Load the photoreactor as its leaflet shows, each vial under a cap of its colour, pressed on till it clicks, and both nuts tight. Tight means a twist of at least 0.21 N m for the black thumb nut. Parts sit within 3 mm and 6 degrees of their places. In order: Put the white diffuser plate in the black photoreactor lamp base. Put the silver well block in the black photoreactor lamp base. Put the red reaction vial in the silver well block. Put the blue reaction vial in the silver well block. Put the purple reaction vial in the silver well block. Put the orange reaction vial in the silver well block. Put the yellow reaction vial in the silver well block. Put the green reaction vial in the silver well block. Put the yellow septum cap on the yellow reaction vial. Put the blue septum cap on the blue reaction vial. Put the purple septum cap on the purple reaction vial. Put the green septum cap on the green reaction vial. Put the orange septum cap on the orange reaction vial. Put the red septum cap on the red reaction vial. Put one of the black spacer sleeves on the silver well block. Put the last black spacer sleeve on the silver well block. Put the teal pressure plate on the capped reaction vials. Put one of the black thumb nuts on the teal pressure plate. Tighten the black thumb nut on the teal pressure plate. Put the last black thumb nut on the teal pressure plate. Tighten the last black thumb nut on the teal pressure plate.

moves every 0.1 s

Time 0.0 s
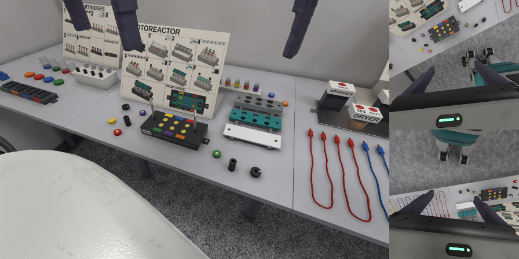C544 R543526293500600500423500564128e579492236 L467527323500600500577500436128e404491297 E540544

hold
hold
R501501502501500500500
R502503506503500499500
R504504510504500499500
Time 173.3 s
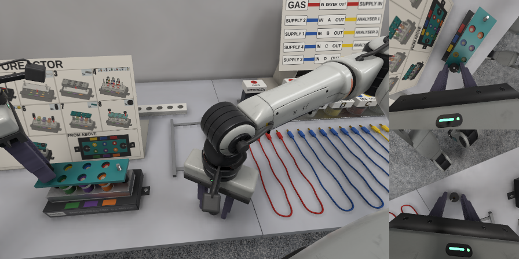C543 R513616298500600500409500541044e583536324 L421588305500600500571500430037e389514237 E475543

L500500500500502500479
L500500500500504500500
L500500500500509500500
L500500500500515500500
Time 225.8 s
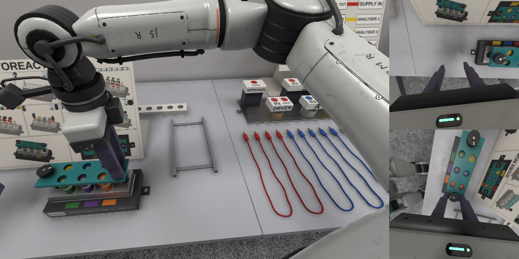C543 R459589309500600500466500594037e533520320 L391592293500600500596500527060e376534220 E475543

R500500500500447500500
R499500500500447500500e499504501
R500500500500448500500
R500500500500448500500
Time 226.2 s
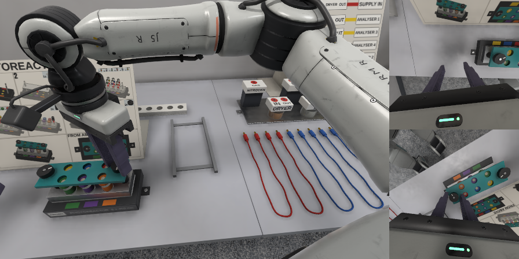C543 R459589309500600500409500541037e533523321 L391593293500600501596500527060e376534220 E475543

R500500500500448500500
R500500500500448500500
R500500500500447500500
R500501500500447500500
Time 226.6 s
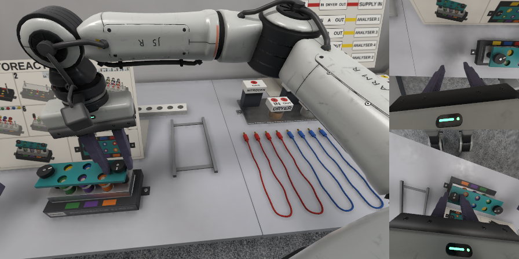C543 R459589309500600500407500464037e533527322 L391593293500600500596500527060e376534220 E475543

R500500500500448500500
R500500500500448499500
R500500500500448500500
R500500500500451500500
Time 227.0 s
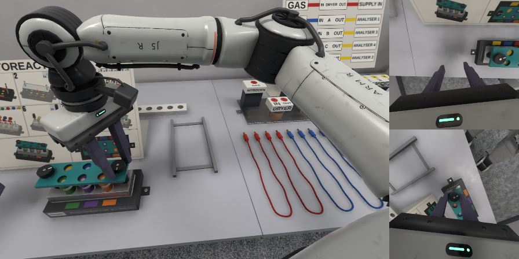C543 R459589309500600499460499408037e533529322 L391593293500600500596500527060e376534220 E475543

R501500500501469500500
hold
R499500500500499500500
hold
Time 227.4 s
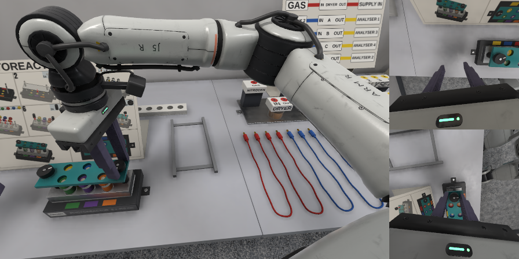C543 R459589309500600500486500401037e533530322 L391593293500600500596500527060e376534220 E475543

hold
R500500500500502500479
R500500500500504500500
R500500500500509500500e500495499
